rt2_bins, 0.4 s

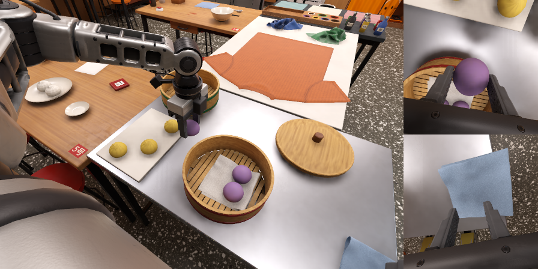R 343 -261 876, 2 17 -99, -6 -98 -17, 40. L 420 276 922, 0 0 -100, 100 -2 0, 52. Base. Head 32 48. Camera 107 42 1322, 57 35 -74, 53 -85 0

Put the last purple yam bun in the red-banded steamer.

0 128 128 128 128 128 128 162 113 67 116 128 127 134 135 128 128 128 128 128
